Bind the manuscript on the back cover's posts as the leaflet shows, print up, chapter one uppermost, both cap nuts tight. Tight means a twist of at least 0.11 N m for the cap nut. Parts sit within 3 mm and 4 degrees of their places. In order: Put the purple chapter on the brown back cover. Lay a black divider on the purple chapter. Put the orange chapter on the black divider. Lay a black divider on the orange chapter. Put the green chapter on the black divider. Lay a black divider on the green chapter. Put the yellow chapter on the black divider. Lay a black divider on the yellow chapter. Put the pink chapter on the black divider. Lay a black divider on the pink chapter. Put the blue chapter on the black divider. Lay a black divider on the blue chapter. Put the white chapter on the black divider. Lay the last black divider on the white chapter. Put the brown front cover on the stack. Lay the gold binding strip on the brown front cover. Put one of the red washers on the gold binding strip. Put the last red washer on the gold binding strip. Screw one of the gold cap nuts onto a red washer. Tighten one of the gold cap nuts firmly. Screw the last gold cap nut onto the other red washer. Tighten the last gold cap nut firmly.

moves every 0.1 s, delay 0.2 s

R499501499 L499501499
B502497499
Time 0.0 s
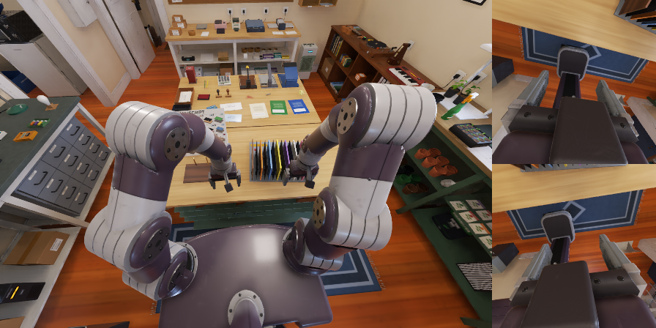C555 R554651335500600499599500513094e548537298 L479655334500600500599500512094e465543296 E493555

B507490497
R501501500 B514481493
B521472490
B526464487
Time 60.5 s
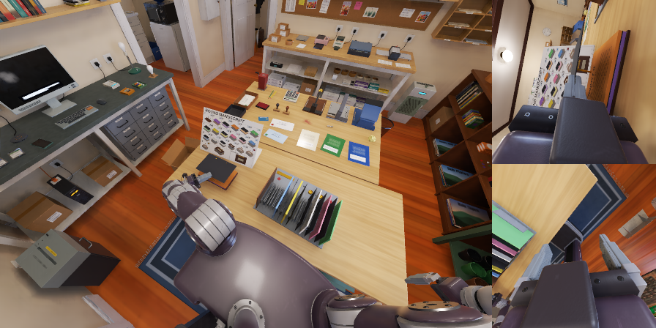C554 R631651242500600500540500408094e591538237 L447704385586499550501600501001e429652328 E533554

L501503499
L501504500
hold
hold
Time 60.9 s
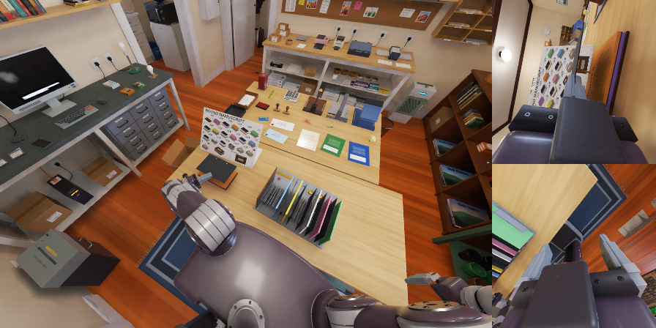C554 R631651242500600500540500408094e591538237 L448705384586500551501600500001e428651328 E533554

hold
hold
L500509499498501502500
L500516499495501504500
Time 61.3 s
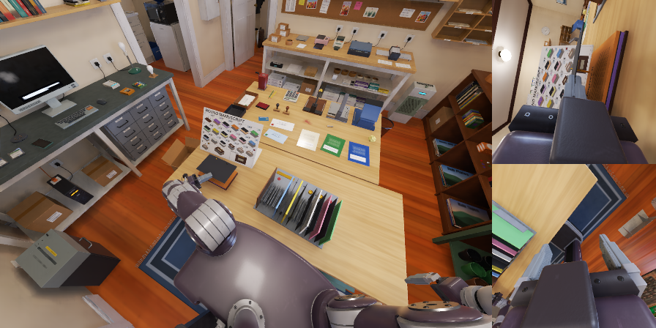C554 R631651242500600500540500408094e591538237 L448705385586500551500600500001e429652328 E533554

L501521500492500504500
L501522500491500504500
L500515501493501504500
L500510501496501503516
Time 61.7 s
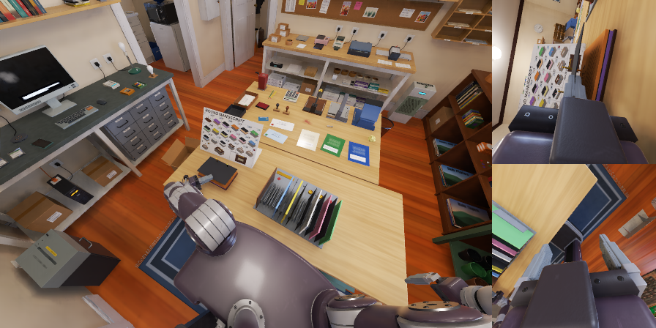C553 R631651242500600500540500408094e591538237 L448711385586507550496600493001e430655327 E533554

hold
L500503500
hold
hold
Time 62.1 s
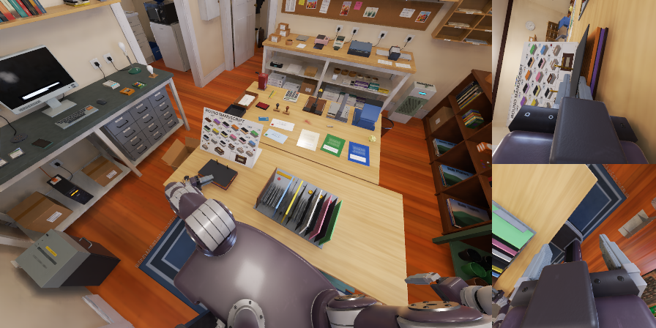C554 R631651242500600500540500408094e591538237 L448714385586512549493599488017e431656327 E533554

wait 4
L500503500
hold
hold
L499501499
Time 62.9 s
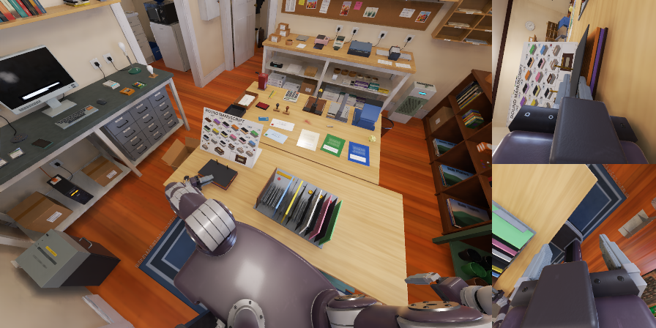C554 R631651242500600500540500408094e591538237 L448714385586513549493599488016e431656327 E533554

L497500497499500500500
L493500491
L490500486
L489501483
